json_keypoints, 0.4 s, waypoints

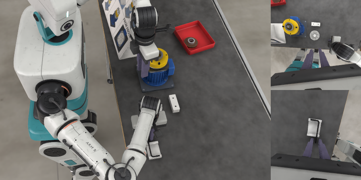R 371 -207 21, 0 -1 -100, -99 -10 0, 22. L 355 -73 304, 0 0 -100, 31 -95 0, 24. Base. Camera 256 -760 1212, 6 55 -83, 100 -9 1
{"right": {"points": [370.3, -206.7, 140.6, 391.6, -205.3, 20.6, 349.6, -209.6, 20.5]}, "left": {"points": [355.6, -72.6, 424.4, 362.1, -93.9, 304.5, 348.5, -52.3, 304.3]}, "base": [0.0, 0.0, 0.000]}

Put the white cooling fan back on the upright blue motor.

{"right": {"points": [371.9, -219.1, 184.5, 393.4, -217.6, 64.6, 351.3, -221.9, 64.4]}, "left": {"points": [356.3, -72.4, 420.4, 362.8, -93.7, 300.5, 349.4, -52.1, 300.3]}}
